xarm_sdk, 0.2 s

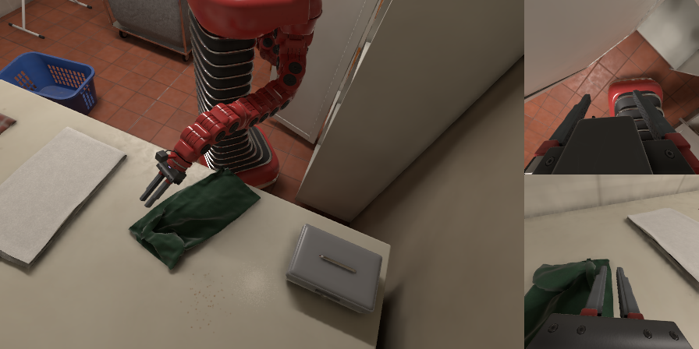R -544 -597 976, -77 -32 -54, -34 94 -7, 18. L 406 169 697, 0 0 -100, 0 -100 0, 80. Camera -451 -1032 1750, 29 45 -84, 92 -38 12
right.set_servo_cartesian([-544.3, -596.8, 975.7, -172.2, -56.6, -166.6])
right.set_gripper_position(188)
left.set_servo_cartesian([406.4, 168.8, 697.2, -179.9, 0.1, 0.0])
left.set_gripper_position(850)

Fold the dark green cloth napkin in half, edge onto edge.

right.set_servo_cartesian([-545.2, -628.9, 976.2, -174.9, -59.7, -160.3])
right.set_gripper_position(0)
left.set_servo_cartesian([406.4, 168.7, 697.2, -179.9, 0.1, 0.0])
